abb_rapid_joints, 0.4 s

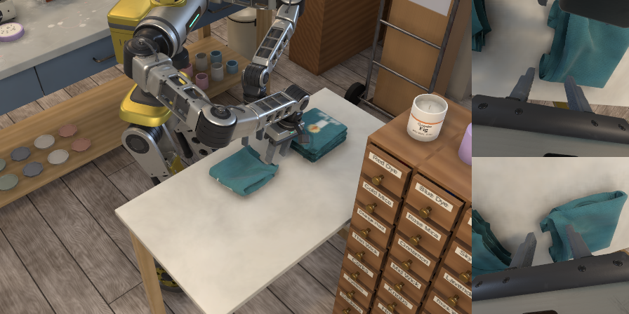R joints 80 34 -99 96 -92 87 94, 400 -151 65, -20 -10 -97, -50 -84 19, 50. L joints 87 3 -110 103 -102 58 -107, 312 -99 63, 1 -23 -97, -51 -84 20, 51. Torso joints 433. Base. Camera 641 -1244 1139, -23 68 -70, 96 29 -2
T_ROB_R: MoveAbsJ [80.0,34.0,-99.1,96.3,-92.1,87.0,94.3], vmax, fine, tool0;
T_ROB_R: g_MoveTo 50.5;
T_ROB_L: MoveAbsJ [87.0,2.9,-110.5,102.9,-101.6,57.7,-106.7], vmax, fine, tool0;
T_ROB_L: g_MoveTo 51.0;
Set_torso [433.0];
Set_base [0.0,0.0,0.0];

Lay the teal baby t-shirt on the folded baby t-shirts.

T_ROB_R: MoveAbsJ [77.1,37.0,-99.5,97.8,-95.2,81.6,92.9], vmax, fine, tool0;
T_ROB_L: MoveAbsJ [85.3,-1.4,-112.9,99.1,-104.0,58.8,-105.0], vmax, fine, tool0;
T_ROB_L: g_MoveTo 49.0;
